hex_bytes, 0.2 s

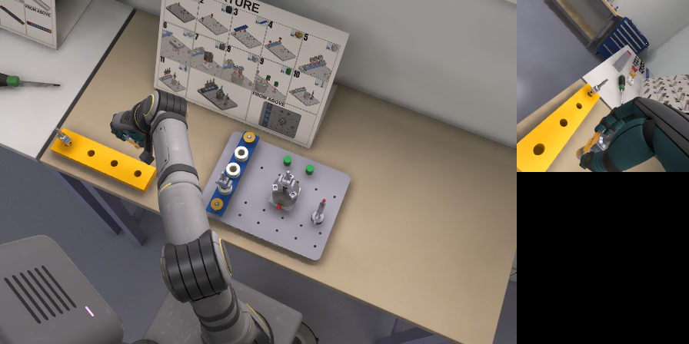R -262 998 479, 0 100 0, -91 0 42, 29, tips 14 19 106, 18 61 106, 4 61 105. Base. Camera 1126, 1 93 38, 100 -1 0

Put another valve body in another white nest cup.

75361F7DC7F77FD7C8D0D800800800800800800800800800800800800
